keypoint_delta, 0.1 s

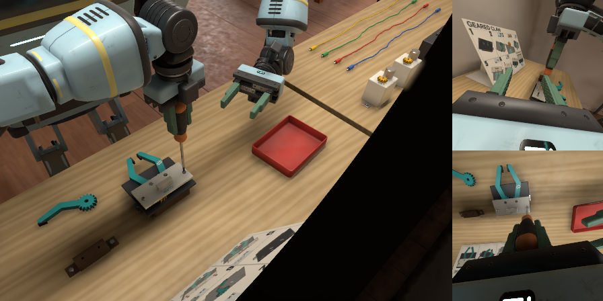R -85 480 515, 0 100 -1, 65 0 76, 29. L 38 491 580, -48 0 -88, -88 1 48, 60. Base. Camera 688, 1 74 68, 100 -2 0

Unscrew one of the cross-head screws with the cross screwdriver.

R502500497512501532485500473 L500500500
